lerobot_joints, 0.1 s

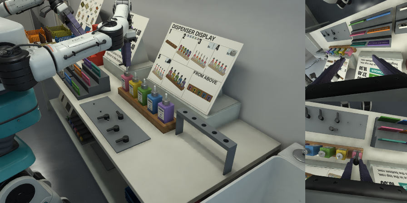R joints 94 7 -83 48 -92 99 -122, 596 -78 1000, 0 0 -100, 29 96 0, 23. L joints 92 55 -74 91 -67 74 -164, 540 174 1090, 21 -60 -77, 41 77 -48, 128. Torso joints 365. Base. Camera -177 -895 1445, 66 55 -51, 64 -77 0
{"right_j1.pos": 94.2, "right_j2.pos": 6.7, "right_j3.pos": -82.6, "right_j4.pos": 47.6, "right_j5.pos": -92.3, "right_j6.pos": 98.5, "right_j7.pos": -121.9, "right_grip.pos": 18, "left_j1.pos": 91.6, "left_j2.pos": 54.8, "left_j3.pos": -73.8, "left_j4.pos": 91.4, "left_j5.pos": -67.4, "left_j6.pos": 74.2, "left_j7.pos": -163.6, "left_grip.pos": 100, "t1.pos": 364.9, "forward.pos": 0.0, "left.pos": 0.0, "turn_left.pos": 0.0}

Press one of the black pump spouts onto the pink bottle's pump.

{"right_j1.pos": 94.1, "right_j2.pos": 6.3, "right_j3.pos": -82.7, "right_j4.pos": 47.3, "right_j5.pos": -92.3, "right_j6.pos": 98.5, "right_j7.pos": -121.9, "right_grip.pos": 0, "left_j1.pos": 91.6, "left_j2.pos": 54.8, "left_j3.pos": -73.8, "left_j4.pos": 91.4, "left_j5.pos": -67.4, "left_j6.pos": 74.2, "left_j7.pos": -163.6, "left_grip.pos": 100, "t1.pos": 364.9, "forward.pos": -0.1, "left.pos": 0.1, "turn_left.pos": 0.0}
